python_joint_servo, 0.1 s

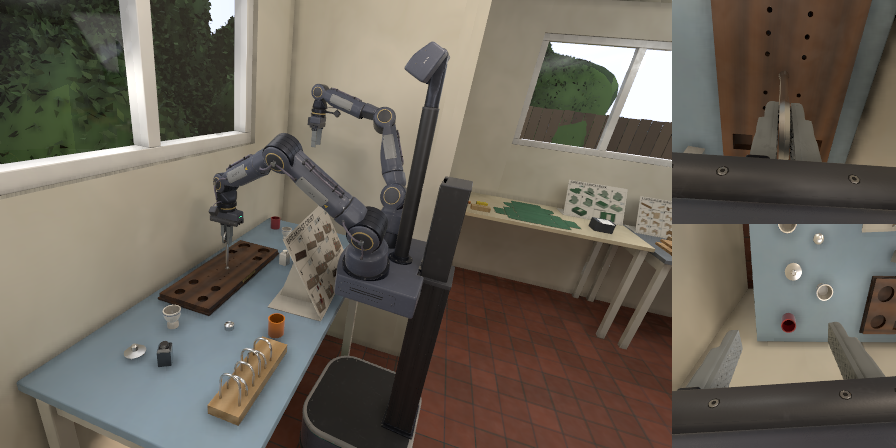R joints 11 24 22 54 -30 105 -8, 500 -320 464, 0 0 -100, -18 98 0, 77. L joints 3 50 7 73 -29 60 -69, 583 211 148, 0 -1 -100, 100 9 0, 9. Torso joints 595. Base. Camera -174 1153 721, 31 -87 -37, -92 -38 11
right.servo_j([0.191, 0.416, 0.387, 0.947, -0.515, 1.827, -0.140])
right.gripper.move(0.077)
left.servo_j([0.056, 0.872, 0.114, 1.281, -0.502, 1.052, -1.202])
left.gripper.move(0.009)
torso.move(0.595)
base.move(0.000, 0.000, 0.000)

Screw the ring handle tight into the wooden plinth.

right.servo_j([0.191, 0.417, 0.387, 0.946, -0.516, 1.827, -0.140])
left.servo_j([0.055, 0.873, 0.114, 1.279, -0.502, 1.055, -1.202])
left.gripper.move(0.027)
